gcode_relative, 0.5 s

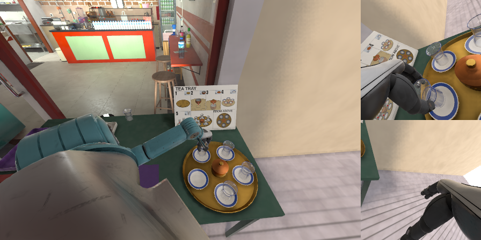R 383 -277 211, 0 0 -100, 100 0 0, 96, tips 15 -12 123, 21 106 124, 4 106 125. L 446 329 103, 0 0 -100, -99 -14 0, 43, tips 16 -14 124, 21 -72 125, 4 -73 125. Base. Head 52 42. Camera 85 66 672, 46 59 -67, 79 -62 0

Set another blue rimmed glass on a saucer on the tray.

T2 G91 G1 X-0.5 Y-1.0 Z-11.0 A0.0 B0.0 C0.0 S28.4
